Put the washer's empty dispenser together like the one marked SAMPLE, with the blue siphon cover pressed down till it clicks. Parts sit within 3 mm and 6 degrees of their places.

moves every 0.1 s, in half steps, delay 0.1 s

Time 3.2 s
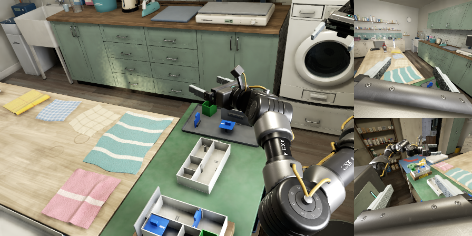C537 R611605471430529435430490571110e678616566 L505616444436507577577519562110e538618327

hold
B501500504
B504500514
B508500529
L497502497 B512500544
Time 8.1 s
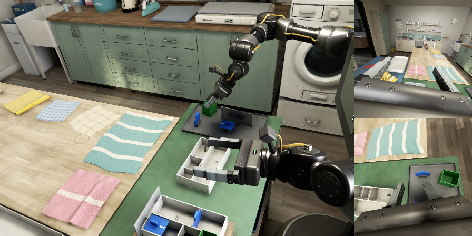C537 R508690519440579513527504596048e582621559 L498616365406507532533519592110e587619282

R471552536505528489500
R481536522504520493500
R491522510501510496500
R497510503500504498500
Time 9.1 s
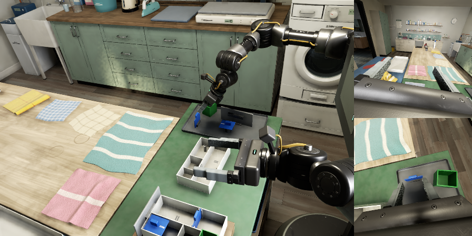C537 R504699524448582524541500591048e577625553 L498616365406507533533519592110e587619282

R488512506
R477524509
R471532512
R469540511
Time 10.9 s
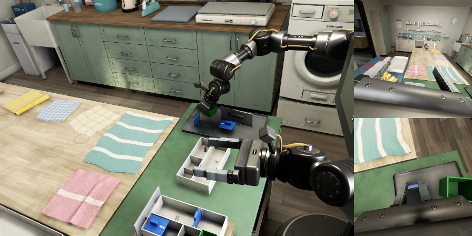C537 R496710528448582524541500591027e576633550 L498616365406507533533519592110e587619282

R500480500
R500468500500498500500
R500464500500496500500
R500462498500490500500
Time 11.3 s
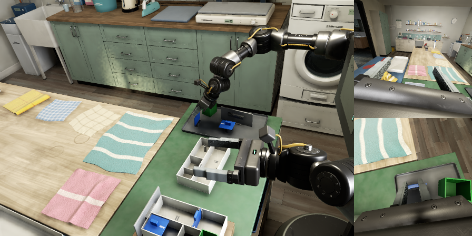C537 R496705528448582523540500592027e576630551 L498616365406507533533519592110e587619282

R499458496500484500500
R500460484500476500500
R503466462500470500500
R503474441500464500500
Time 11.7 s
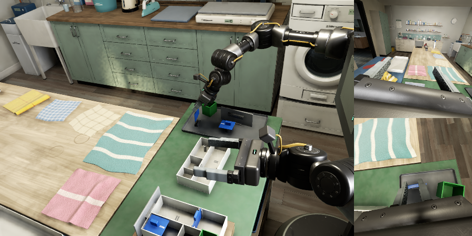C537 R496698524445582515526500597027e578625554 L498616365406507533533519592110e587619282

R505482425500460500500
R505486415498458500500
R508488412498458500500e492488490
R508490410498458500500
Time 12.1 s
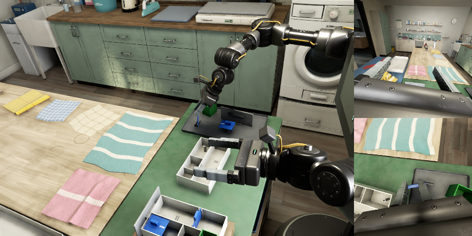C537 R497695508443582499499500600027e577624553 L498616365406507533533519592110e587619282

R509492406500458502500
R510494404500458500500
R510494404500456500500
R510496404500456500500
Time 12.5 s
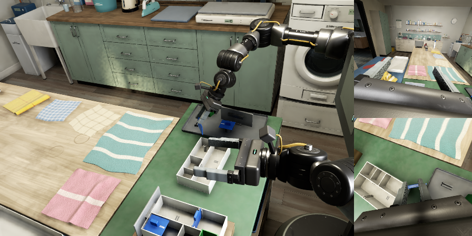C537 R499693489445582483470500595027e574623549 L498616365406507533533519592110e587619282

R511496406500458500500
R511496406498458500500
R511496408498458500500
R513498409500460500500
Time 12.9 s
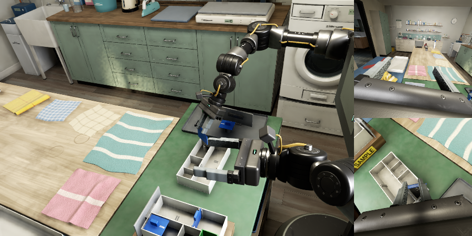C537 R500693473452582470447500585027e571623544 L498616365406507533533519592110e587619282

R512498410500460500500
R512498412500460500500
R511498416498460500500
R512500423500464502500
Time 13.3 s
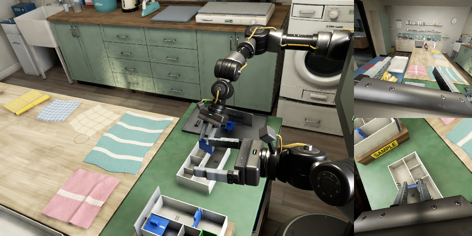C537 R503692453463582456423500564027e565623532 L498616365406507532533519592110e587619282

R511502435500468502500
R509506453500474500500
R504512474498482500500
R502516490500488500500
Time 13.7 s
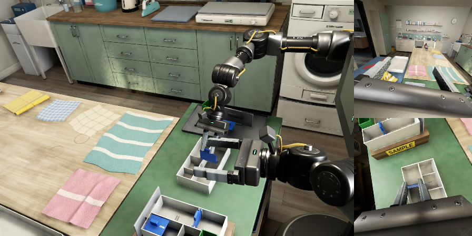C537 R504693443472582450413500549027e563624525 L498616365406507532533519592110e587619282

R502516498500494500500
R502512502
hold
R500502500
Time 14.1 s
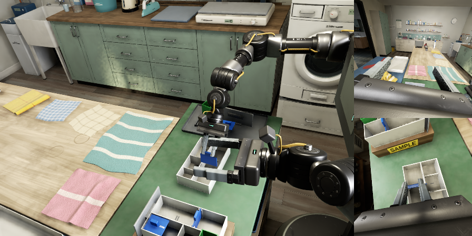C537 R505696443473582449412500547027e563626525 L498616365406507533533519592110e587619282

hold
R500500500
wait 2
R498504498500498500500
R498508498
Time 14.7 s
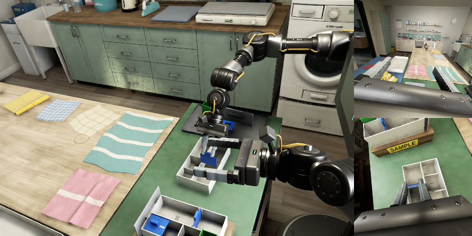C537 R504696443473582449411500546027e563626524 L498616365406507533533519592110e587619282

R498514498
R500518498
R500524500
R500530500
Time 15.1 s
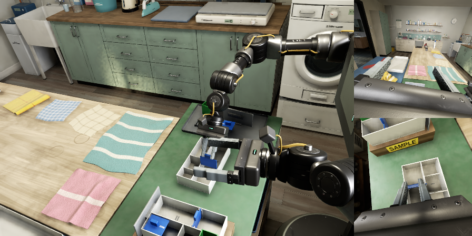C537 R504700442474582449411500546027e562628524 L498616365406507533533519592110e587619282

R500534502
R502536500
R502532500
R500530500
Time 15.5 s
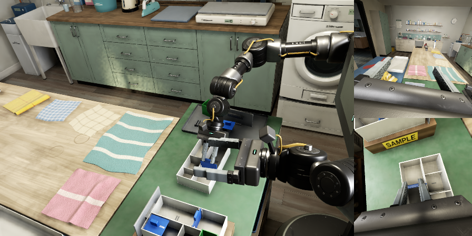C537 R504707442474582449411500546027e563633523 L498616365406507533533519592110e587619282

R500524500
R500516500
R500508500
hold
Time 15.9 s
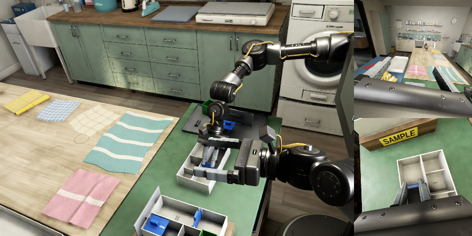C537 R504710442474582449411500546027e563635522 L498616365406507533533519592110e587619282

hold
R502500500500500500540
R502502500500500500540
R500500500500500500540
R500500500500500500534
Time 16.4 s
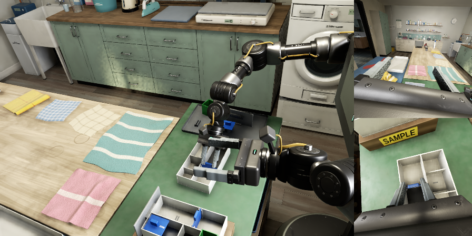C537 R504711442474582449411500546052e563635522 L498616365406507533533519592110e587619282

hold
hold
R500498500
R500488500
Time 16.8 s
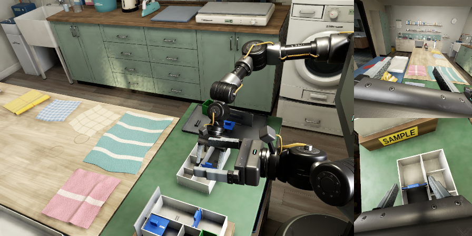C537 R504711442474582449411500546079e563635522 L498616365406507533533519592110e587619282

R500476500e501476504
R500470502500502500500
R500472502500506500500
R501476506500510500500
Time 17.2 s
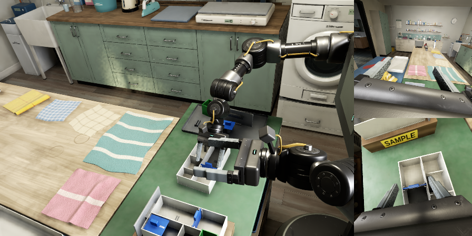C537 R504706443473582449412500547079e562631523 L498616365406507533533519592110e587619282

R499476512500514500500
R502480529500522500500
R505484548500528500500
R508488565500534500500
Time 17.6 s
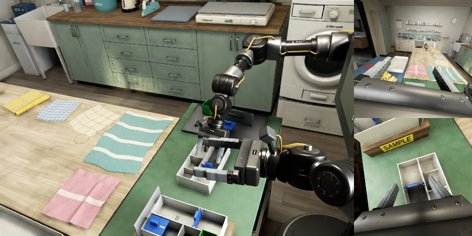C537 R504702446467582453418500557079e564629528 L498616365406507533533519592110e587619282

R507490576500538500500
R508492580500540500500
R510492580500540500500
R510492580500540500500
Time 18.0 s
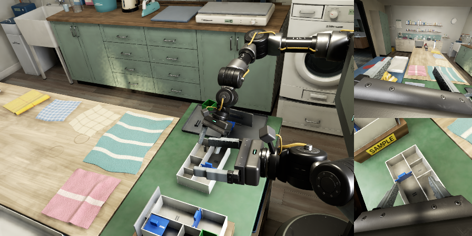C537 R506700461456582463435500576079e569629540 L498616365406507533533519592110e587619282

R510494580500540500500
R510494582500540500500
R511494585500540500500
R511494585500540498500
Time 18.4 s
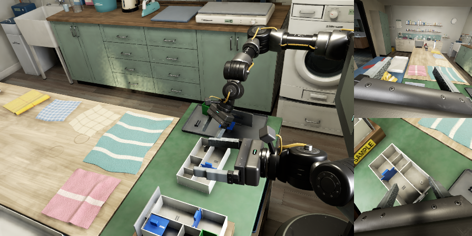C537 R508699477447582476459500591079e574628548 L498616365406507533533519592110e587619282

R512494583500540498500
R512494583500540500500e518482527
R514494583500540500500
R514496583500540500500
